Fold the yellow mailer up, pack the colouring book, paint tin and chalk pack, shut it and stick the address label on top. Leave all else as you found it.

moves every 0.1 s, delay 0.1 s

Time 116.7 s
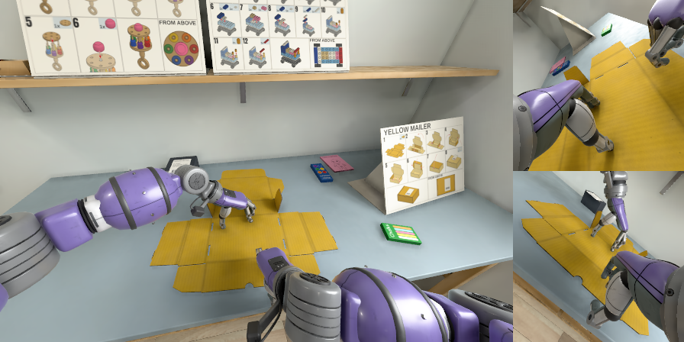C535 R506616297498600507470493595031t516515607i516579608m506543574r490540566e589586267 L484615341499600500406499465077t515499625i521406628m505407624r488403622e413556281 E494535

Li501495495m499496501
R500503502 Lm499496502
R499509503 Li500499500
R499511503 Li499502502m499495503
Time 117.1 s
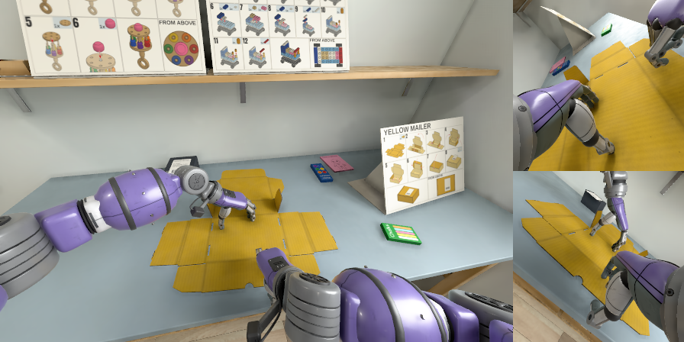C535 R506617298498600507470493595031t516515607i516579608m506543574r490540566e589586267 L484615341499600501406499465084t515502625i522401623m505406623r488403622e413556281 E494535

R499508503 Li499503502m498494503
R500504503
Lm498493503
R500502505
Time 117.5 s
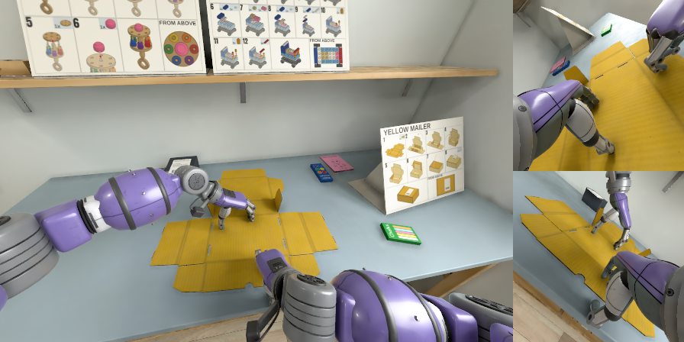C535 R506619298498600507470493595031t516515607i516579608m506543574r490540566e589587266 L484615341499600501406499465083t515502625i521403625m504406624r488403622e413556281 E494535

R500502511t499501500 Lm498492503
R499501513
R499501511 Lm498491503
R500500508
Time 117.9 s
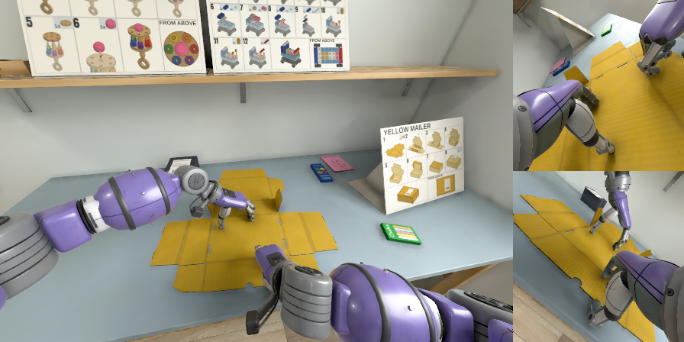C535 R506619302498600507470493595030t516516607i516579608m506543574r490540566e589586267 L484615341499600501406499465083t515502625i521403625m504406625r488403622e413556281 E494535

R500500506 Lm498490502
R500499506
R500497506 Lm498489501
R500494506
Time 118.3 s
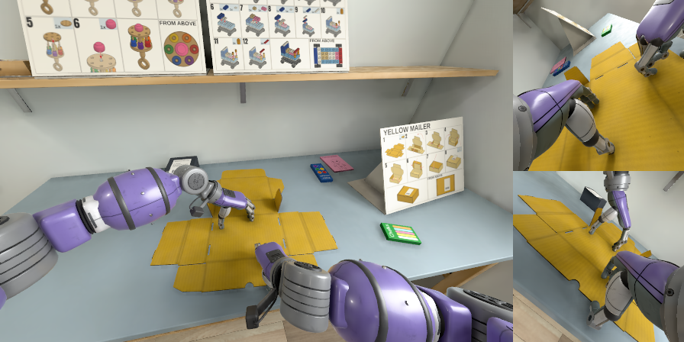C535 R506619303498600506470493595032t516514608i516579608m506543574r490540566e589586268 L484614341499600501406499465084t515502625i521403625m504404626r488403622e413556281 E494535

R500492506t499503498
R500490507 Lm500494501
R499488508
R499486510 Lm501497501
